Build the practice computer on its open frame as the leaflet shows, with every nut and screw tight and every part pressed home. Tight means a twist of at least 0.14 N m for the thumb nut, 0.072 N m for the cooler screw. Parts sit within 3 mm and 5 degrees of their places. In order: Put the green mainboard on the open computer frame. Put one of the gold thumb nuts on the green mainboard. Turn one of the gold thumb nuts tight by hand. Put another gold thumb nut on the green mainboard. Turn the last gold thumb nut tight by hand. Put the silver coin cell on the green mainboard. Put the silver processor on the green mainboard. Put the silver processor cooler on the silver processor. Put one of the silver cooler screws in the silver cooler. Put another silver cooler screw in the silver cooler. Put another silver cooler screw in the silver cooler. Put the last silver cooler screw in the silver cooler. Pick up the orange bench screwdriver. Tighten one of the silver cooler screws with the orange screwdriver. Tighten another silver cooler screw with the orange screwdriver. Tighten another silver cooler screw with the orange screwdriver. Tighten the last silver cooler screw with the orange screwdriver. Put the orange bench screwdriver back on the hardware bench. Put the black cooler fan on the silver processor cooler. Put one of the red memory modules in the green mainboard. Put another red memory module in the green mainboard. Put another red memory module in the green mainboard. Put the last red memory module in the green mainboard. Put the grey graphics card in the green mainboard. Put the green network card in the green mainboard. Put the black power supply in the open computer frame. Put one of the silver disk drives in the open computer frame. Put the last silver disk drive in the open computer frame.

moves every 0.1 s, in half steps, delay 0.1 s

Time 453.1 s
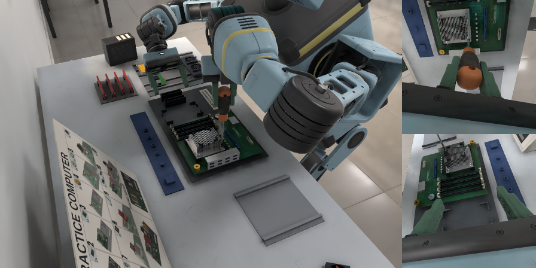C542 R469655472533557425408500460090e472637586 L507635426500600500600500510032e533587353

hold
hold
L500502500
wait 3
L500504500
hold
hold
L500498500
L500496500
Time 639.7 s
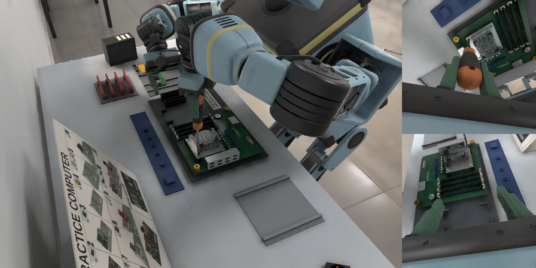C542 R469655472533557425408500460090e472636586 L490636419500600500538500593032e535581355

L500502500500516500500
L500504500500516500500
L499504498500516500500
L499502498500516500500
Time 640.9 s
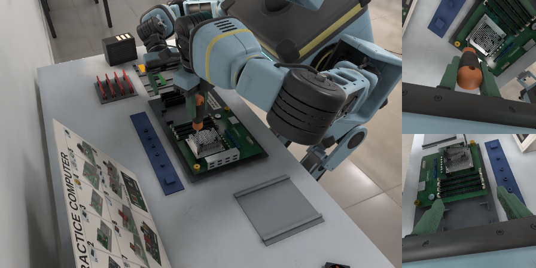C542 R469655472533557425408500460090e472636586 L490636418500600500568500573032e534584354

L499502498500516500500
L499504498500516500500
L501504502498516501500
L501504502498516501500
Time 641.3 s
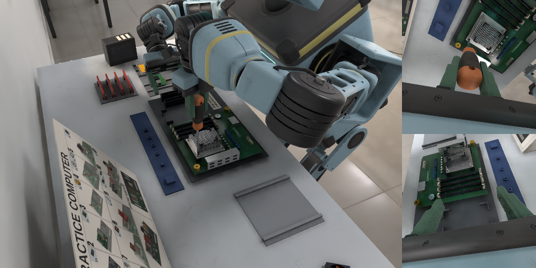C542 R469655472533557425408500460090e472636586 L490636418500600500577500564032e533585354

L499502498500516500500
L499502498500516500500
L499504498500516500500
L501504502498516501500
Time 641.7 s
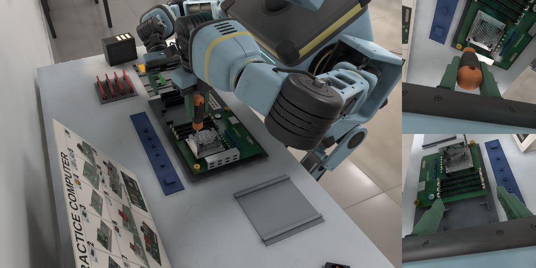C542 R469655472533557425408500460090e472636586 L490636418500600500584500554032e533586354

L500502500498516501500
L499504498500518500500
L499504498500516500500
L500502500498516501500
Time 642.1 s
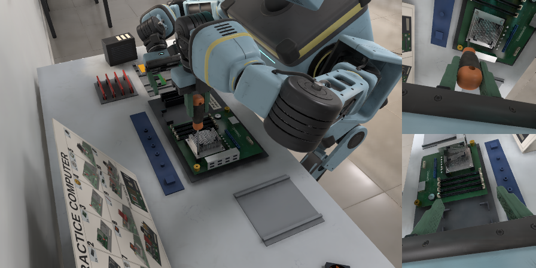C542 R469655472533557425408500460090e472636586 L490636418500600500590500544032e533587354

L500502500498516501500
L499504498500516500500
L499504498500516500500
L500502500498516501500
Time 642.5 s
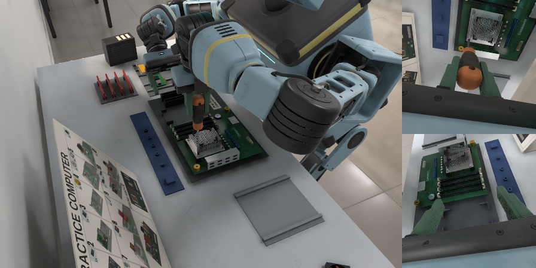C542 R469655472533557425408500460090e472636586 L490636418500600500595500532032e532588354

L500504500498516501500
L499504498500516500500
L499502498500516500500
L500502500498516501500
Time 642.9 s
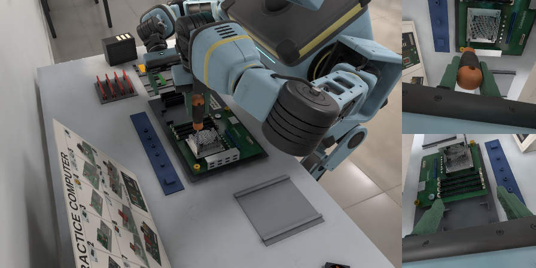C542 R469655472533557425408500460090e472636586 L490636418500600500598500520032e532589353

L500502500498516501500
L500504500498516501500
L497504499500516500500
L497502499500516500500
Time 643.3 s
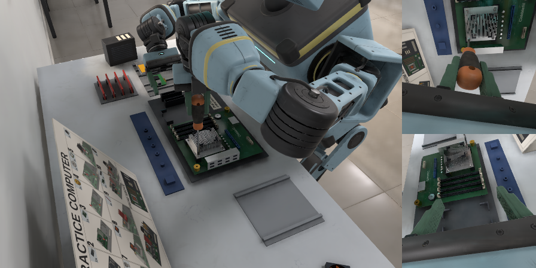C542 R469655472533557425408500460090e472636586 L490636418500600500600500508032e532590353

L498502501498516501500
L498504501498516501500
L498504501498516501500
L497502499500516500500
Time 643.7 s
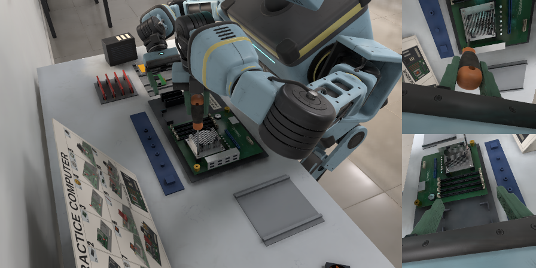C542 R469655472533557425408500460090e472636586 L490636418500600499600500496032e531591354

L497502499500516500500
L501502497501516502500
L502502499499516503500
L498504501498516501500
